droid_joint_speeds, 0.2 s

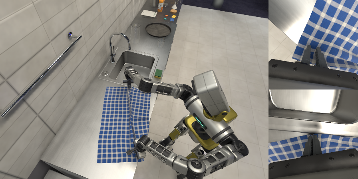R joints 110 19 109 85 67 67 19, 298 -606 19, 0 0 -100, -90 44 0, 3. L joints 100 -1 -111 69 -81 68 56, 512 -58 16, 18 -4 -98, -21 -98 0, 16. Torso joints 403. Camera 699 195 1096, -31 -54 -78, -89 46 3

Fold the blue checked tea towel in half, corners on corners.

[0.00, 0.00, 0.00, -0.01, 0.00, 0.00, 0.00, 0.95, 0.13, 0.00, 0.11, -0.05, 0.12, 0.19, -0.22, 0.71, 0.000]
